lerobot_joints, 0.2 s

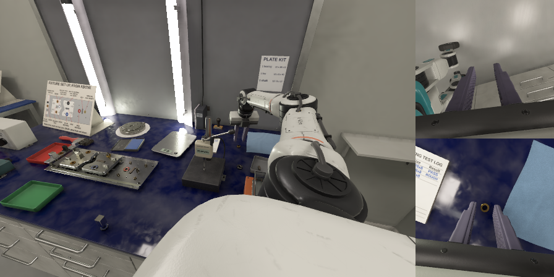R joints 96 96 -110 44 -84 65 14, 227 -861 55, 11 -24 -96, -91 -40 0, 33. L joints 111 60 -92 125 107 -97 154, 351 238 204, 0 0 -100, 100 -3 0, 35. Torso joints 397. Base. Head -69 32. Camera 103 -84 529, 31 -79 -52, -93 -36 0
{"right_j1.pos": 96.2, "right_j2.pos": 96.2, "right_j3.pos": -109.6, "right_j4.pos": 44.1, "right_j5.pos": -84.4, "right_j6.pos": 65.3, "right_j7.pos": 14.5, "right_grip.pos": 25, "left_j1.pos": 110.8, "left_j2.pos": 60.5, "left_j3.pos": -92.4, "left_j4.pos": 125.1, "left_j5.pos": 107.3, "left_j6.pos": -96.6, "left_j7.pos": 154.0, "left_grip.pos": 27, "t1.pos": 397.0, "forward.pos": 0.0, "left.pos": 0.0, "turn_left.pos": 0.0, "pan.pos": -68.7, "tilt.pos": 31.6}

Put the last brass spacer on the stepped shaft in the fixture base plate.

{"right_j1.pos": 96.1, "right_j2.pos": 96.2, "right_j3.pos": -109.8, "right_j4.pos": 44.1, "right_j5.pos": -84.2, "right_j6.pos": 65.2, "right_j7.pos": 14.4, "right_grip.pos": 25, "left_j1.pos": 110.8, "left_j2.pos": 60.5, "left_j3.pos": -92.4, "left_j4.pos": 125.1, "left_j5.pos": 107.3, "left_j6.pos": -96.6, "left_j7.pos": 154.0, "left_grip.pos": 27, "t1.pos": 397.0, "forward.pos": 0.1, "left.pos": 0.0, "turn_left.pos": 0.0, "pan.pos": -68.5, "tilt.pos": 31.6}
